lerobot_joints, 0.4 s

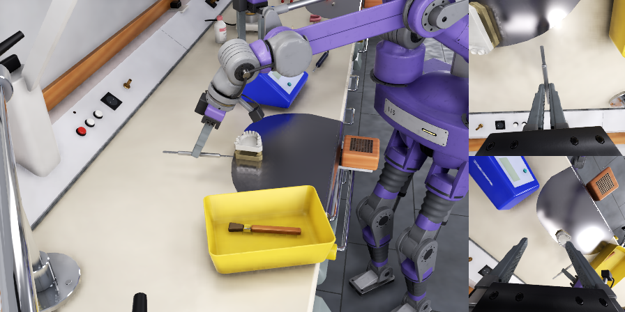R joints -4 20 86 0 86 4, 537 -140 241, 0 0 -100, 0 100 0, 80. L joints -12 55 94 12 64 -31, 750 -31 85, 32 -27 -91, 64 77 0, 8. Torso joints 332. Camera 1113 800 682, -40 -72 -56, -86 50 -3
{"right_j1.pos": -4.0, "right_j2.pos": 20.1, "right_j3.pos": 85.9, "right_j4.pos": -0.3, "right_j5.pos": 86.0, "right_j6.pos": 3.9, "right_grip.pos": 100, "left_j1.pos": -11.8, "left_j2.pos": 54.7, "left_j3.pos": 94.0, "left_j4.pos": 11.9, "left_j5.pos": 64.4, "left_j6.pos": -31.1, "left_grip.pos": 10, "t1.pos": 332.0}

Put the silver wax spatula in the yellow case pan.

{"right_j1.pos": -4.0, "right_j2.pos": 20.1, "right_j3.pos": 86.0, "right_j4.pos": -0.3, "right_j5.pos": 86.1, "right_j6.pos": 3.9, "right_grip.pos": 100, "left_j1.pos": -5.7, "left_j2.pos": 50.6, "left_j3.pos": 94.6, "left_j4.pos": 14.4, "left_j5.pos": 65.7, "left_j6.pos": -37.1, "left_grip.pos": 0, "t1.pos": 332.0}
